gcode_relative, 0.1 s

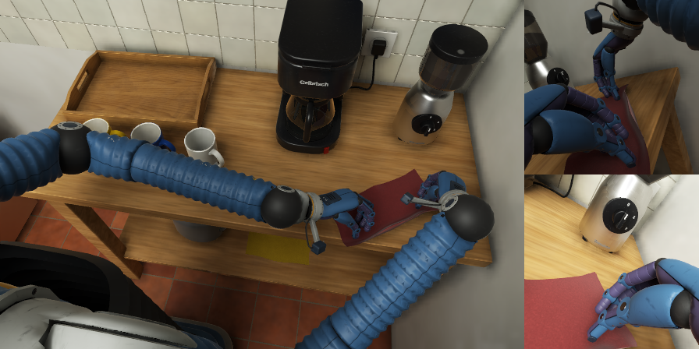R 529 -688 869, 22 13 -97, 92 -35 16, 14, tips 15 27 144, 23 56 142, 6 56 142, -11 57 138. L 420 -536 872, -6 -52 -85, -67 65 -35, 15, tips 15 -27 144, 23 -56 142, 6 -57 142, -10 -57 138. Camera 29 -385 1667, 53 11 -84, 17 -99 -2

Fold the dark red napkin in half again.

T1 G91 G1 X6.6 Y5.8 Z1.0 A0.2 B-0.2 C0.2 S13.6
T2 G91 G1 X-0.7 Y-0.1 Z-0.2 A0.0 B0.0 C0.0 S16.2
